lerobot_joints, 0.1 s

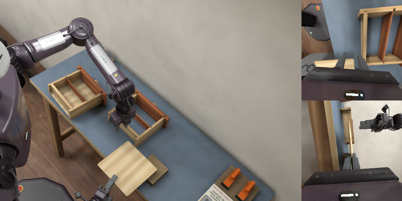R joints 26 54 -90 92 39 26 141, 452 -94 61, 63 78 0, 0 0 100, 5. L joints 101 27 -116 92 -68 10 90, 506 126 130, 0 0 -100, 90 44 -1, 36. Torso joints 819. Base. Camera 338 -660 1367, 21 59 -78, 98 -17 13
{"right_j1.pos": 25.7, "right_j2.pos": 53.6, "right_j3.pos": -90.0, "right_j4.pos": 92.4, "right_j5.pos": 39.1, "right_j6.pos": 25.8, "right_j7.pos": 141.3, "right_grip.pos": 5, "left_j1.pos": 101.2, "left_j2.pos": 26.9, "left_j3.pos": -116.4, "left_j4.pos": 91.5, "left_j5.pos": -68.3, "left_j6.pos": 9.5, "left_j7.pos": 90.0, "left_grip.pos": 32, "t1.pos": 819.4, "forward.pos": 0.0, "left.pos": 0.0, "turn_left.pos": 0.0}

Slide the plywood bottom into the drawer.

{"right_j1.pos": 22.3, "right_j2.pos": 51.3, "right_j3.pos": -91.9, "right_j4.pos": 98.2, "right_j5.pos": 40.8, "right_j6.pos": 21.6, "right_j7.pos": 133.8, "right_grip.pos": 0, "left_j1.pos": 101.2, "left_j2.pos": 30.0, "left_j3.pos": -117.4, "left_j4.pos": 87.7, "left_j5.pos": -68.7, "left_j6.pos": 10.2, "left_j7.pos": 90.3, "left_grip.pos": 32, "t1.pos": 819.6, "forward.pos": 0.1, "left.pos": 0.1, "turn_left.pos": 0.0}
